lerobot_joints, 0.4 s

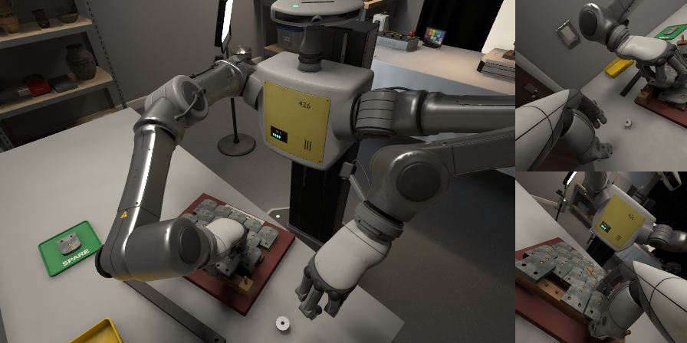R joints 112 5 -125 38 -11 109 33, 551 125 65, -7 -1 -100, -99 -12 7, 53, tips 13 17 134, 26 85 136, 7 86 136, -11 44 65. L joints 128 101 -122 139 78 -51 53, 527 330 127, 0 -1 -100, -97 23 0, 35, tips 14 -25 134, 25 -76 135, 7 -77 135, -11 -43 71. Torso joints 555. Base. Camera 771 408 589, -58 -50 -64, -63 78 -4
{"right_j1.pos": 111.9, "right_j2.pos": 4.6, "right_j3.pos": -124.6, "right_j4.pos": 37.9, "right_j5.pos": -11.0, "right_j6.pos": 109.1, "right_j7.pos": 33.2, "right_grip.pos": 51, "right_thumb_x.pos": 13.0, "right_thumb_y.pos": 16.5, "right_thumb_z.pos": 134.3, "right_index_x.pos": 25.9, "right_index_y.pos": 85.4, "right_index_z.pos": 135.7, "right_middle_x.pos": 7.2, "right_middle_y.pos": 86.2, "right_middle_z.pos": 135.5, "right_ring_x.pos": -10.6, "right_ring_y.pos": 44.4, "right_ring_z.pos": 65.5, "left_j1.pos": 128.2, "left_j2.pos": 100.7, "left_j3.pos": -122.0, "left_j4.pos": 138.6, "left_j5.pos": 77.7, "left_j6.pos": -50.8, "left_j7.pos": 53.3, "left_grip.pos": 34, "left_thumb_x.pos": 14.3, "left_thumb_y.pos": -24.9, "left_thumb_z.pos": 134.5, "left_index_x.pos": 25.4, "left_index_y.pos": -76.3, "left_index_z.pos": 135.3, "left_middle_x.pos": 6.7, "left_middle_y.pos": -76.8, "left_middle_z.pos": 135.3, "left_ring_x.pos": -10.7, "left_ring_y.pos": -43.4, "left_ring_z.pos": 71.3, "t1.pos": 554.7, "forward.pos": 0.0, "left.pos": 0.0, "turn_left.pos": 0.0}

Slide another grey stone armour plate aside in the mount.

{"right_j1.pos": 112.4, "right_j2.pos": 4.8, "right_j3.pos": -124.4, "right_j4.pos": 37.6, "right_j5.pos": -10.8, "right_j6.pos": 109.8, "right_j7.pos": 33.5, "right_grip.pos": 37, "right_thumb_x.pos": 12.9, "right_thumb_y.pos": 19.9, "right_thumb_z.pos": 133.8, "right_index_x.pos": 25.7, "right_index_y.pos": 82.8, "right_index_z.pos": 135.5, "right_middle_x.pos": 7.1, "right_middle_y.pos": 84.6, "right_middle_z.pos": 135.3, "right_ring_x.pos": -10.6, "right_ring_y.pos": 44.6, "right_ring_z.pos": 65.9, "left_j1.pos": 128.2, "left_j2.pos": 100.7, "left_j3.pos": -122.1, "left_j4.pos": 138.6, "left_j5.pos": 77.7, "left_j6.pos": -50.8, "left_j7.pos": 53.3, "left_grip.pos": 35, "left_thumb_x.pos": 14.8, "left_thumb_y.pos": -24.9, "left_thumb_z.pos": 133.7, "left_index_x.pos": 25.4, "left_index_y.pos": -76.2, "left_index_z.pos": 135.3, "left_middle_x.pos": 6.6, "left_middle_y.pos": -76.7, "left_middle_z.pos": 134.5, "left_ring_x.pos": -10.7, "left_ring_y.pos": -43.4, "left_ring_z.pos": 71.4, "t1.pos": 554.8, "forward.pos": -0.1, "left.pos": 0.1, "turn_left.pos": 0.0}
